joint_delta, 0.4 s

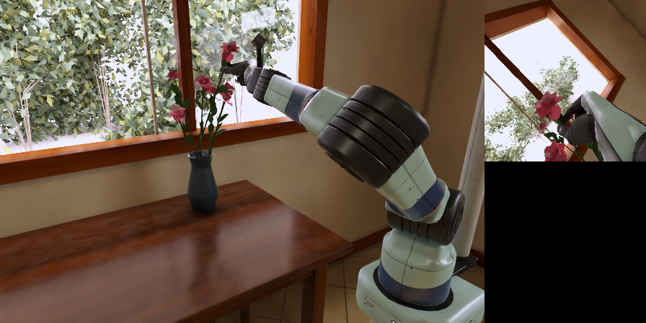R joints -13 55 -112 112 -19 -7 150, 209 -525 510, 44 -90 -1, -88 -43 20, 0, tips 16 38 124, 17 55 125, 7 45 63, -10 43 56, -22 42 51. Camera 659 325 550, -48 -82 -32, -86 51 -2

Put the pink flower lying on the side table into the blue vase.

R553560569504560489492501t501510497i501492497m500500500r500499500l500500500
